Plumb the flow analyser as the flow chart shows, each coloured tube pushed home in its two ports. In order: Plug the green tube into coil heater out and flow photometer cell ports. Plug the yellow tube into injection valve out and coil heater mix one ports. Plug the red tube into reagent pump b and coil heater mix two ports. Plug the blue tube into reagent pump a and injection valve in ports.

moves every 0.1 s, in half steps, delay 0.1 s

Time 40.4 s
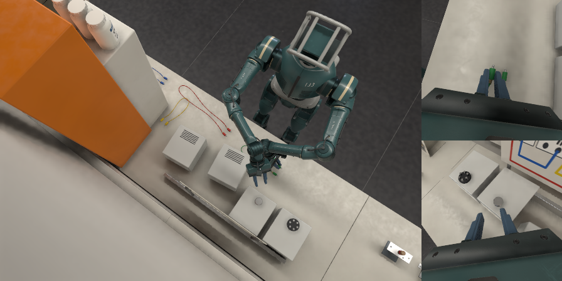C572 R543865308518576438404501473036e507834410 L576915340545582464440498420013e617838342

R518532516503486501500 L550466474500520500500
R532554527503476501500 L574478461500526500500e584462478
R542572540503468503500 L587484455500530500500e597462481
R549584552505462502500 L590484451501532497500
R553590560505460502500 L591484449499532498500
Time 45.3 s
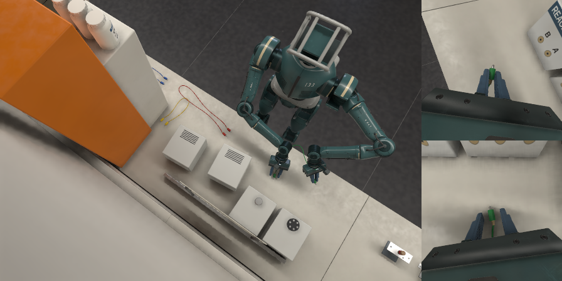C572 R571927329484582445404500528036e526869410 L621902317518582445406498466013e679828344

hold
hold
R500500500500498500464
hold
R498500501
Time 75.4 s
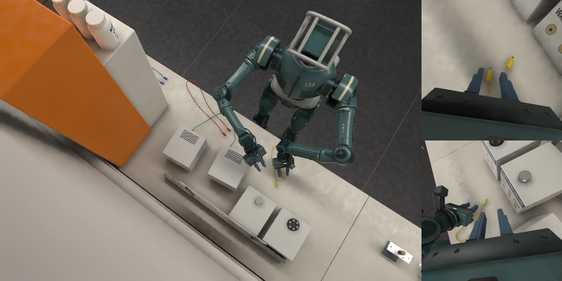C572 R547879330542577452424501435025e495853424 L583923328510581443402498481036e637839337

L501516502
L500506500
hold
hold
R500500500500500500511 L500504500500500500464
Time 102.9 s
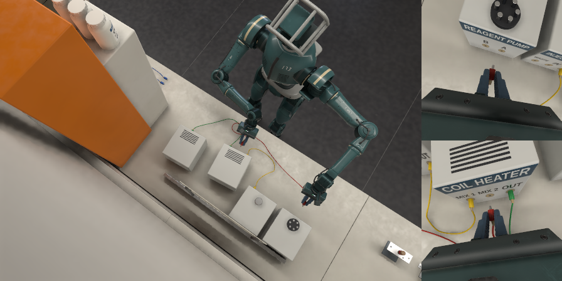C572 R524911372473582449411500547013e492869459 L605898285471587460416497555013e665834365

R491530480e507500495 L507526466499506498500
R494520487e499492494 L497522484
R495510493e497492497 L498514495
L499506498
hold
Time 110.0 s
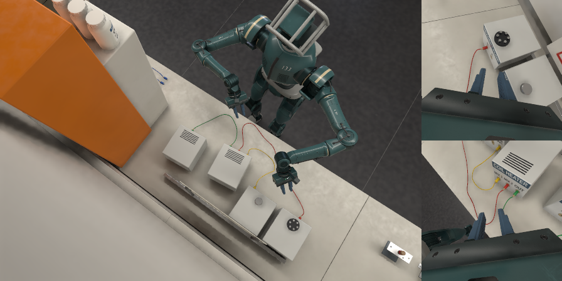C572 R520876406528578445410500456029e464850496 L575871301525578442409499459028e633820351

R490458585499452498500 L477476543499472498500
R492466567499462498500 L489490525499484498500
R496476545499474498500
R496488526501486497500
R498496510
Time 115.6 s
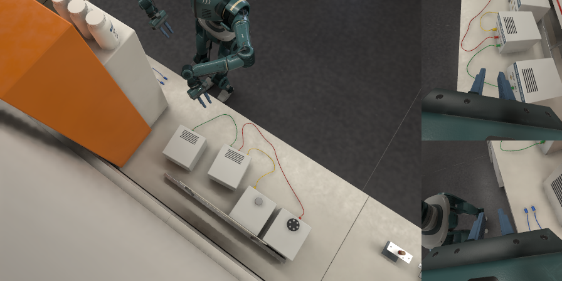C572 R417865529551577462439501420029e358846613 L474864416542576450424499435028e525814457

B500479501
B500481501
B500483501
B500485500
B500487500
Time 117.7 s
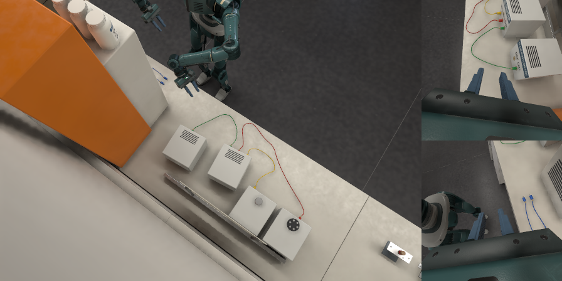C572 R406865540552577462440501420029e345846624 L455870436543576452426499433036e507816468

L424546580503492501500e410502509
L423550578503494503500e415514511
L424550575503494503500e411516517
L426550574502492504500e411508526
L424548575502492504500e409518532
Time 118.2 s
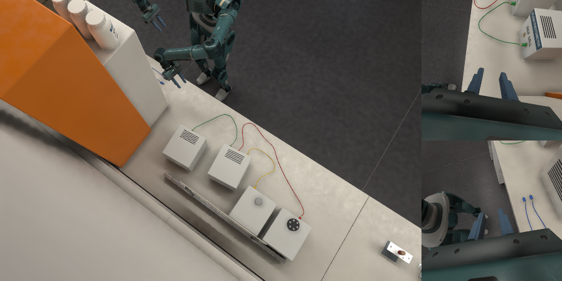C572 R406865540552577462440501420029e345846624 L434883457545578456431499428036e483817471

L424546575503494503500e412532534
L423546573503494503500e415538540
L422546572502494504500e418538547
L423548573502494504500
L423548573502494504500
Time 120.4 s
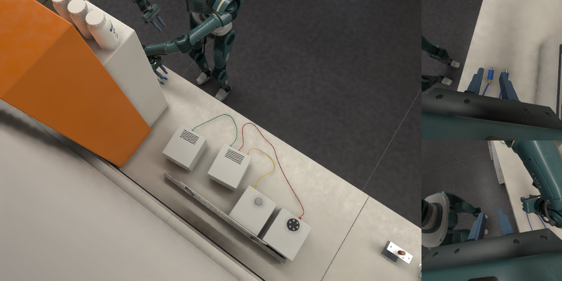C572 R406865540552577462440501420029e345846624 L400920491547581466444499417036e442845499

L501530497
L499518498
L500508500
L500504500500500500500
L500500500
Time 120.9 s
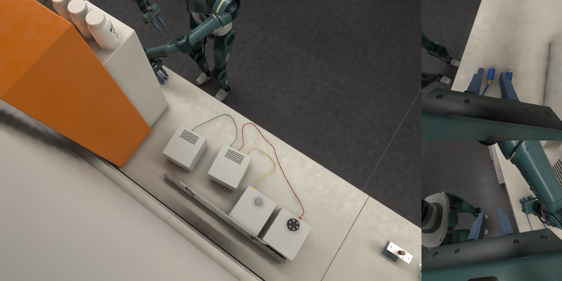C572 R406865540552577462440501420029e345846624 L400927491548581468446499416036e441850502

hold
R500500500500500500507 L500500500500500500464
hold
hold
hold
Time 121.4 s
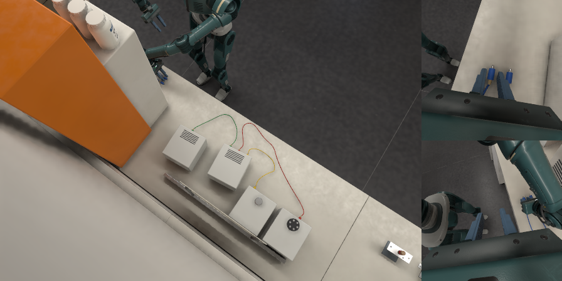C572 R406865540552577462440501420036e345846624 L400927491548581468446499416020e441850502

hold
hold
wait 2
L500498500
L500492500
L498484501
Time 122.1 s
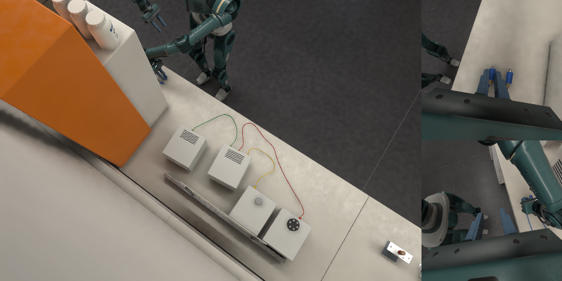C572 R406865540552577462440501420036e345846624 L400927491548581468446499416013e441850502

L496470502
L495454502
L492444501500502500500
R499502498 L495442498500504500500
R497508488 L509452481500512500500
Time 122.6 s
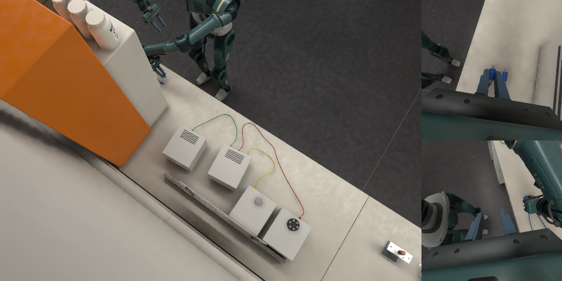C572 R406865540552577462440501420036e345846624 L399917491548581467445499416013e442844500

R494518476 L527466462499520498500
R490536457501498502500 L548482441499526498500
R483552437502496504500 L564494428500530500500
R478566420502496504500 L574498419502534499500
R474574411503498503500 L575496418502536499500
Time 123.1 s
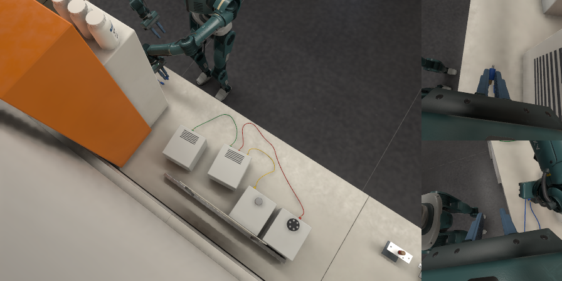C572 R403873531551577463441501419036e346850617 L408909480540581458430498429013e453834486

R471576406502498504500 L575496418500536500500
R471574406502498505500 L573498422500536500500
R469574406502498505500 L565498430499532498500e580472464
R468572407502496504500 L553498442499528498500
R469570411500498504500 L537498460500520500500
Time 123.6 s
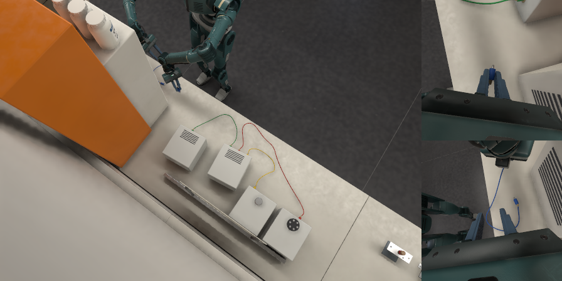C572 R396893506550580467444502417036e353857596 L428909459525581447410499456013e477826472

R476572417500498504500 L524498474500512500500e543502488
R488568429500498504500 L514498487500506500500e525506493
R499564444
R512554462
R520544476
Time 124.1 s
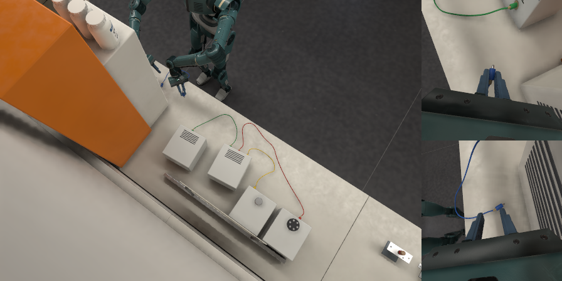C572 R392912486549582470446501416036e366862577 L434908452518581445406499466013e487825469

R518530486
R512520493501500502500
hold
hold
hold
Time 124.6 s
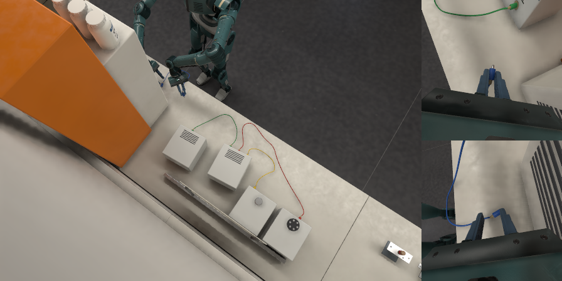C572 R395919482548582470446501416036e371864573 L434908452519581445406499466013e487825469

hold
hold
R501500497500506500500
R504500494500514500500
R506500489500526500500
R505500482499536498500
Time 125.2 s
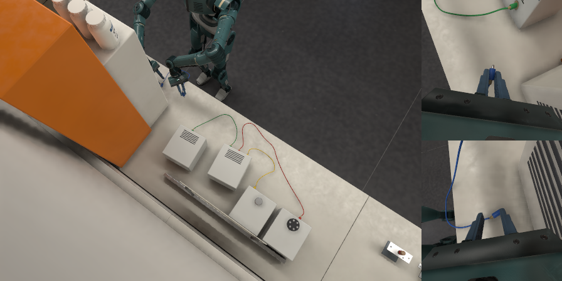C572 R396919482546582467442501419036e371864573 L434908452519581445406499466013e487825469

R504500481499546498500
R506500480500552500500
R504500481500554500500
R500500485500554500500
R495500493500556500500
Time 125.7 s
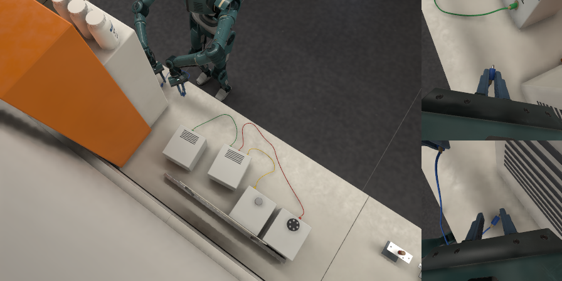C572 R397919477529582451413501450036e368865576 L434908452519581445406499466013e487825469

R494500501500556500500
R492500508500556500500
R492500512500554500500
R492500512500550500500
R492500512499542498500
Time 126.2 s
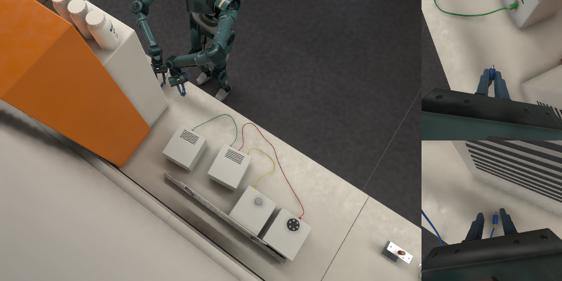C572 R396919477501582443400500499036e368865578 L434908452519581445406499466013e487825469

R496500511499530498500
R497500508500520500500
R499500503
hold
hold
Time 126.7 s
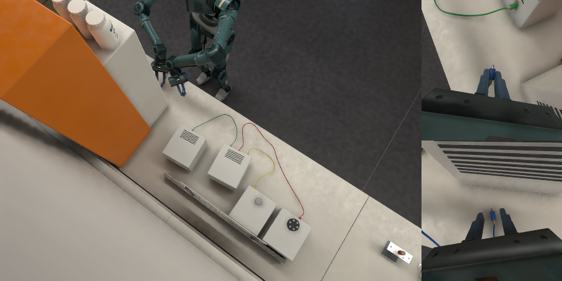C572 R395919479487582444403501524036e370868577 L434908452519581445406499466013e487825469

hold
hold
R500512500
R500524500
R503534501
R502538499503498501500
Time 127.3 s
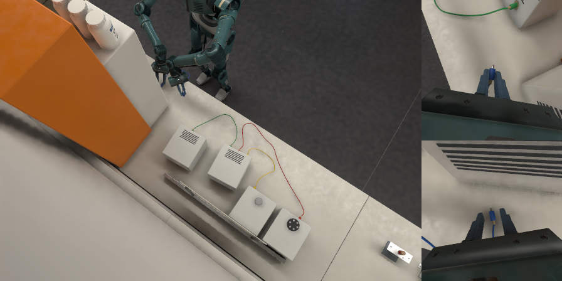C572 R395922479487582444403501524036e370869577 L434908452519581445406499466013e487825469

R502530499
R502516499500500500500
R500506500
hold
hold
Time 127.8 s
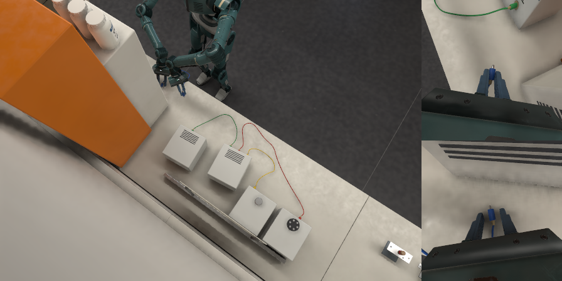C572 R395928479487582445403500523036e372871577 L434908452519581445406499466013e487825469

R500502500500500500464
hold
hold
hold
hold
hold
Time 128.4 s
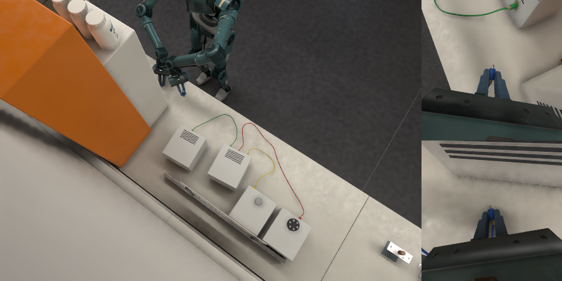C572 R396928479487582445403500523013e372871577 L434908452519581445406499466013e487825469

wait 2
R497496499 L498494501500502500500
R497490499 L493484503500506500500
R501474502 L488464507500512500500
R503458507 L482440513500518500500
R502444514 L477420517500524500500
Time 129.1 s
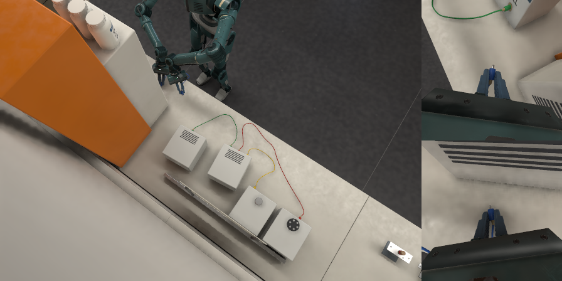C572 R395924479487582445403500523013e371870577 L432903453515581444404499472013e487823469

R499430527500502500500 L472406521500530500500
R492418541500504500500 L467398525500534500500e518442512
R484412553500508500500 L467394530499534498500
R476410559500510500500e456458535 L468396532499532498500
R466410561502512499500 L468400532500532500500
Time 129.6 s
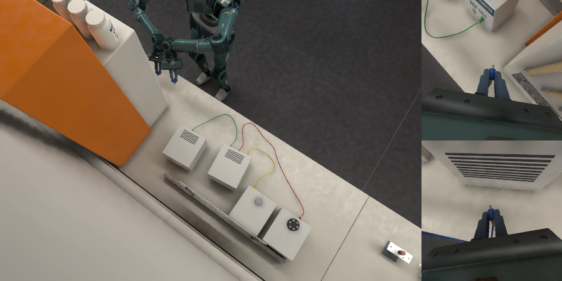C572 R393903490485582445404500527013e363864582 L424876460498581441400499502013e492809471

R462412563502514499500 L471406528500530500500
R463412560502514499500 L475416527500528500500
R463412560500514500500 L479434522500522500500
R463410560500514500500 L487456515500514500500
R461410561500514500500 L493476510
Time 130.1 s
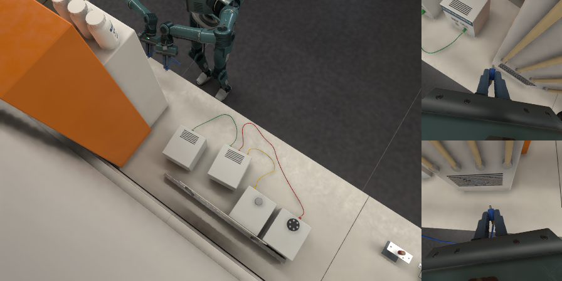C572 R384879506478582447408501539013e353852593 L418854467484581444403499526013e496800475

R458408562502514499500 L495490504500502500500
R461414559502514499500 L498498501
R466426552500512500500
R477446541500510500500
R484464529
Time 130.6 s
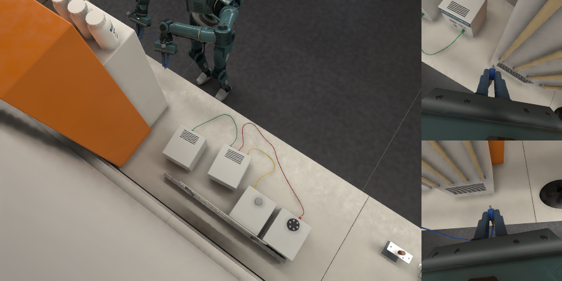C572 R374857521472582449413501549013e347841604 L417852468483581444404499528013e496798475

R491478515502504499500
hold
hold
hold
R498500501
hold
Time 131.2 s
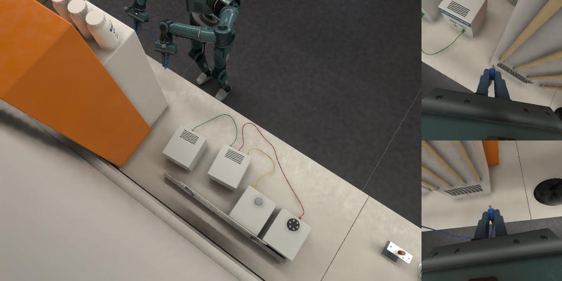C572 R372853524471582451414501552013e347838606 L417852468483581444404499528013e496798475

R500500500 B500501500
B500503501
B501505501
B501507501
B501509501
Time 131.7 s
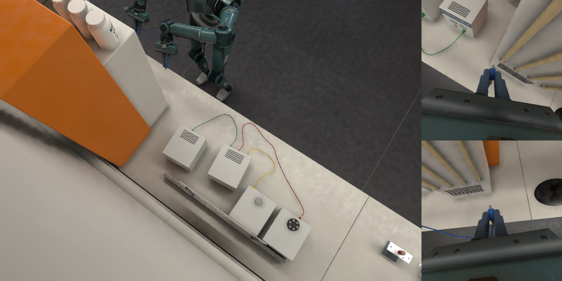C572 R373853523471582451414501551013e347838605 L418852467483581444404499527013e497798474

B501511502
B502512502
B502514502
B502516502
B502517503
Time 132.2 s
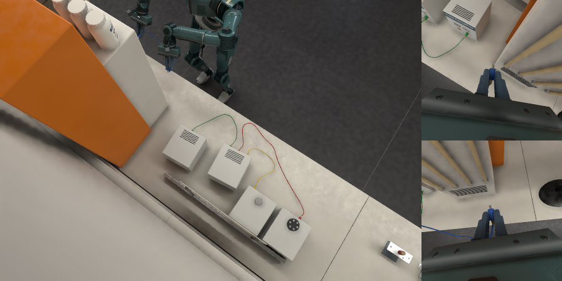C572 R377853518472582451414501551013e351838599 L422852462484581444404499527013e501798470

B503518503
B503520503
B503522503
B503524504
B503525504
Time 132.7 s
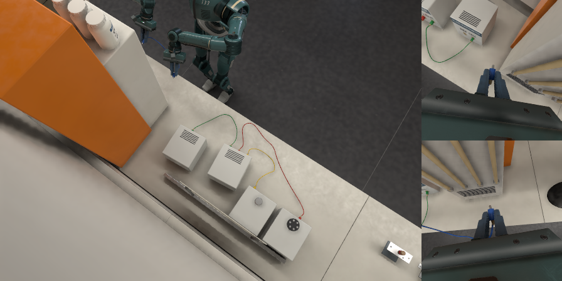C572 R384853509472582450413501550013e357838590 L430852453484581444403499526013e509798462

B503526504
B503527504
B504529504
B504530505
B504531505
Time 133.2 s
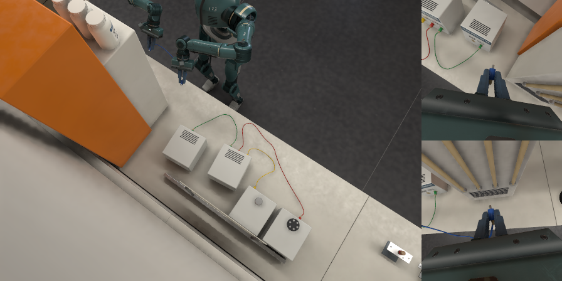C572 R395853496473582450413501549013e367838576 L442852441485581443403499524013e521798451

B504532505
B504533505
B504534506
B505536506
B505537505
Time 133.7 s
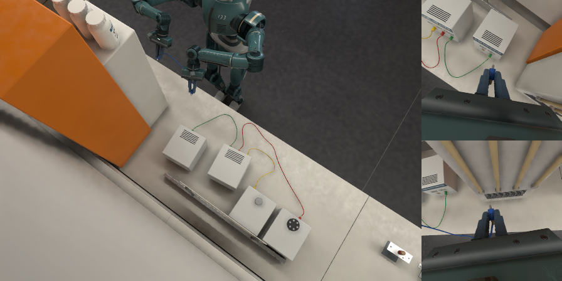C572 R408853481474582449412501547013e379838561 L456852427486581443403499522013e535798438

B505537505
B504537506
B505538506
B505539506
B505540506
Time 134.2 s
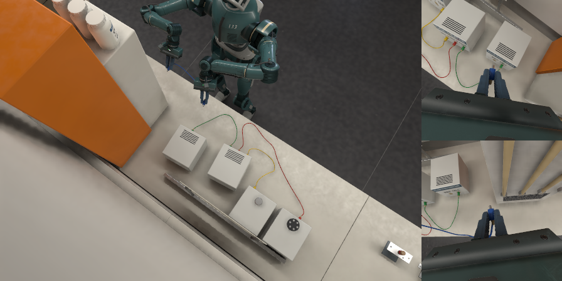C572 R424853463475582449411501545013e392838543 L473852411487581443402499520013e551798424

B505540507
B505540506
B505540506
B505541506
B505541507
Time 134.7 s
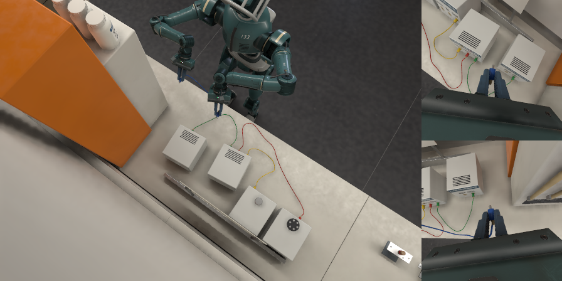C572 R441853445476582448410501543013e407838524 L491852394489581443402499518013e569798409

B505541507
B505541506
B505541506
B505541506
B505540507
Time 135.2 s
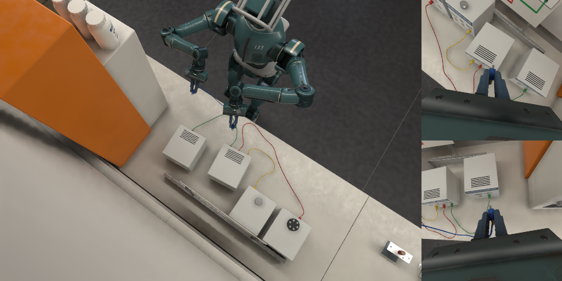C572 R459853427478582448409501541013e424838505 L510852377490581442401499516013e588798394

B505540506
B505540506
B505539506
B505538506
B505538506
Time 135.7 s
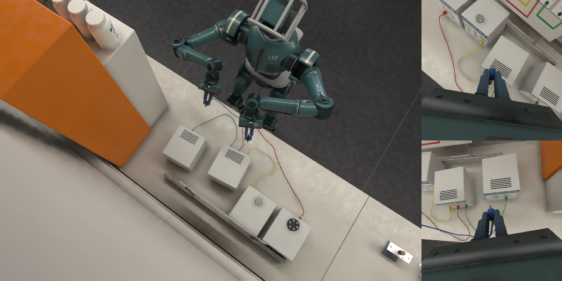C572 R477853410479582447408501538013e440838487 L530852361491581442401499513013e607798380

B505538506
B505537506
B505536506
B504535505
B504533505
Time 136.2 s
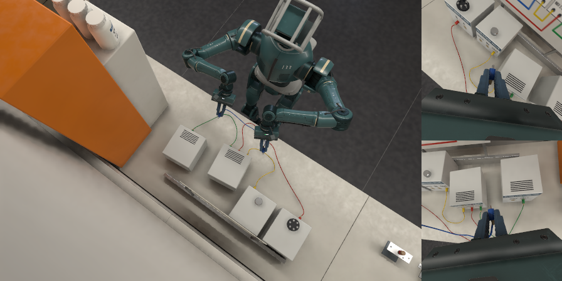C572 R494853394480582447407501536013e455838470 L548852346493581442401499511013e624798367

B504532505
B504532505
B504531505
B504529505
B504528504
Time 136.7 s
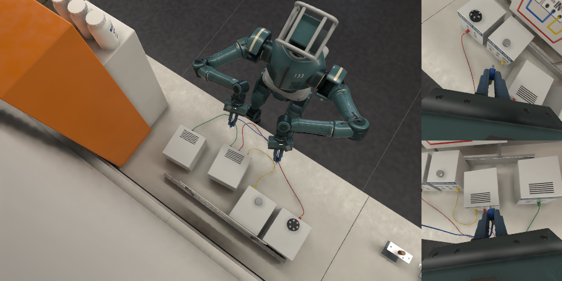C572 R509853381481582446406501534013e469838456 L564852334494581442400499509013e640798356

B503527504
B503526504
B503524504
B503522503
B503521503
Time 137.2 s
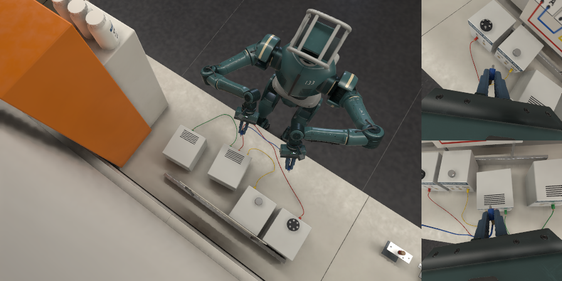C572 R522853370482582446406501533013e480838445 L577852324495581442400499507013e653798347

B503520503
B502518503
B502516503
B502514502
B502513502
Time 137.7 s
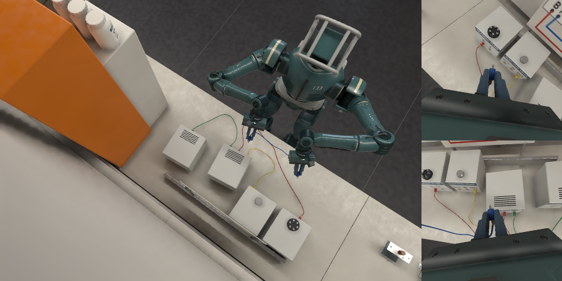C572 R531853362482582446405501532013e488838437 L587852317495581442400499506013e662798341

B501511502
B501510502
B501508501
B501506501
B501504500
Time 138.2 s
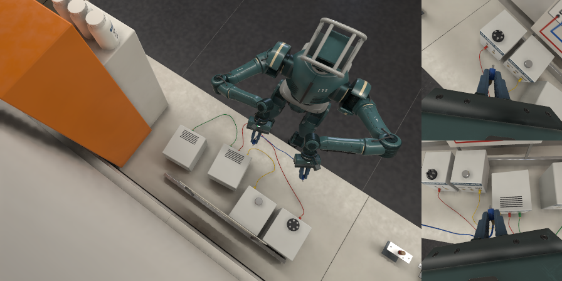C572 R536853358483582446405501531013e493838432 L592852313496581442400499506013e668798338

hold
hold
hold
hold
hold
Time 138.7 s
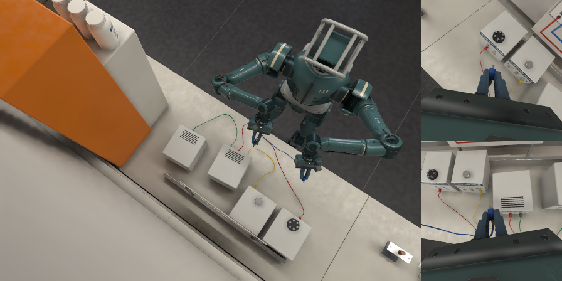C572 R537853358483582446405501531013e494838431 L593852313496581442400499506013e668798337

hold
hold
R507506490500502500500 L501508493500506500500
R514514476500504500500 L505518482500512500500
R527528457500508500500 L511538467500524500500
R537538440500512500500 L515554454500534500500
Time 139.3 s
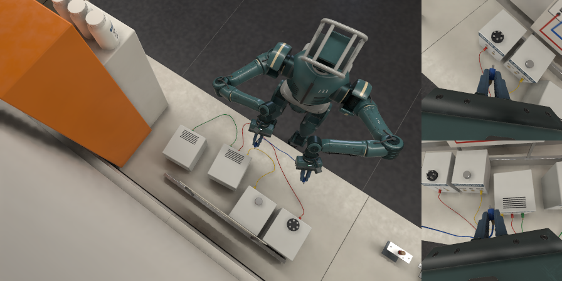C572 R538855354482582446406501534013e495839429 L593854310492581442401499512013e670800337

R546546427500516500500 L520568445501544502500
R551552418498518501500 L521578443501548502500
R555554417498518501500 L520582445500546500500e552552499
R553552417498518501500 L513584450500538500500e537544499
R550556421498516501500 L505588461498528501500e513542494
